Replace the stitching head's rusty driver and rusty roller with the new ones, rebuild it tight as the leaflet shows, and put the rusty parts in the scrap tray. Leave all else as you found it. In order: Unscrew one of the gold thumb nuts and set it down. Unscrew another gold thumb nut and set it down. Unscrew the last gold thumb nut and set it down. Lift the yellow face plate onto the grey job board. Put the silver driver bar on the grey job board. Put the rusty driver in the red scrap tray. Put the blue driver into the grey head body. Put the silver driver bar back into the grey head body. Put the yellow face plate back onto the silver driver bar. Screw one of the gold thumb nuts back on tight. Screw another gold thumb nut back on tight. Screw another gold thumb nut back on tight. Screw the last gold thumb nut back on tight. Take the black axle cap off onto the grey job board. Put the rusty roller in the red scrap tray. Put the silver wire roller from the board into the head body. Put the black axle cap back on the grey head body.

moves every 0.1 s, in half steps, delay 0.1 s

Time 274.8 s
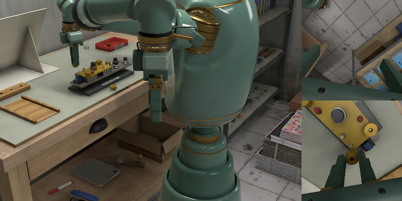C526 R427631603500600500543500410024e462557664 L501593437499600501499501400110e462555494

hold
hold
R512510506
R520518508
R516518506
R508514503
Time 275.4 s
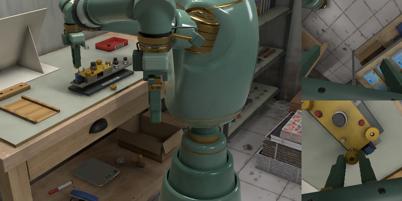C526 R429634604500600500543500410024e462558665 L501593437499600501499501400110e462555494

R503516501
R500516500
R500510500
hold
hold
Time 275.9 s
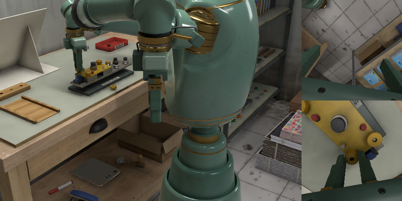C526 R429637604500600500543500410024e462560665 L501593436499600501499501400110e462555494

hold
R500502500502544499500
R500502500502588499500
R500502500500604500500
R500502500500604500500
R501502502500604500500
